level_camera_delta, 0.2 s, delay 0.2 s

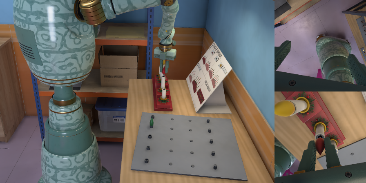R 155 658 1503, 0 100 1, 93 0 -37, 18. L -298 578 1891, 0 100 0, 73 0 -69, 110. Base. Camera 849, 1 47 88, 100 -1 0

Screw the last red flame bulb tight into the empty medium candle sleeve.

R500512500500500500494 L500500500 B500500500
